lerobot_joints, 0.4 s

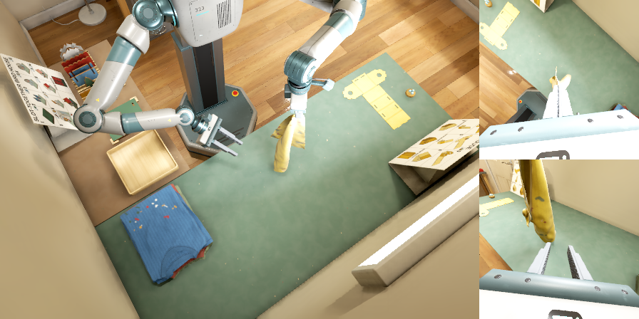R joints 57 59 -85 132 16 -41 60, 568 -139 202, 64 55 -54, 63 -78 -4, 44. L joints 110 16 -91 83 -80 101 -59, 653 62 461, 10 14 -99, 81 -58 0, 2. Torso joints 811. Base. Camera 1029 -388 1452, -31 18 -94, 48 88 1
{"right_j1.pos": 56.8, "right_j2.pos": 59.2, "right_j3.pos": -85.1, "right_j4.pos": 132.5, "right_j5.pos": 15.9, "right_j6.pos": -41.0, "right_j7.pos": 60.1, "right_grip.pos": 34, "left_j1.pos": 110.0, "left_j2.pos": 15.8, "left_j3.pos": -91.3, "left_j4.pos": 82.6, "left_j5.pos": -80.1, "left_j6.pos": 101.4, "left_j7.pos": -59.4, "left_grip.pos": 1, "t1.pos": 811.0, "forward.pos": 0.0, "left.pos": 0.0, "turn_left.pos": 0.0}

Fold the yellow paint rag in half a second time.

{"right_j1.pos": 50.9, "right_j2.pos": 55.1, "right_j3.pos": -83.7, "right_j4.pos": 125.0, "right_j5.pos": 7.0, "right_j6.pos": -20.5, "right_j7.pos": 55.3, "right_grip.pos": 31, "left_j1.pos": 110.0, "left_j2.pos": 15.8, "left_j3.pos": -91.3, "left_j4.pos": 82.5, "left_j5.pos": -80.1, "left_j6.pos": 101.4, "left_j7.pos": -59.4, "left_grip.pos": 0, "t1.pos": 811.0, "forward.pos": -0.2, "left.pos": 0.0, "turn_left.pos": 0.0}
